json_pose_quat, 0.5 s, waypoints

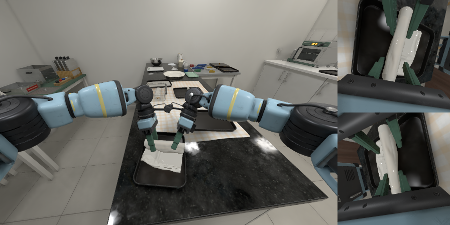R 511 -23 37, -46 40 -79, 84 -8 -53, 26. L 516 60 34, -37 -21 -91, -93 8 36, 52. Base. Head 0 35. Camera 208 0 412, 82 0 -57, 0 -100 0
{"right": {"position": [0.511, -0.023, 0.037], "rotation": [0.319, -0.731, -0.600, 0.053], "gripper": 0.026}, "left": {"position": [0.516, 0.060, 0.034], "rotation": [0.210, 0.675, -0.706, -0.054], "gripper": 0.052}, "base": [0.000, 0.000, 0.000], "head": [0.002, 0.612]}

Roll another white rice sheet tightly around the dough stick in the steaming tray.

{"right": {"rotation": [0.319, -0.732, -0.600, 0.052], "gripper": 0.024}, "left": {"gripper": 0.046}}
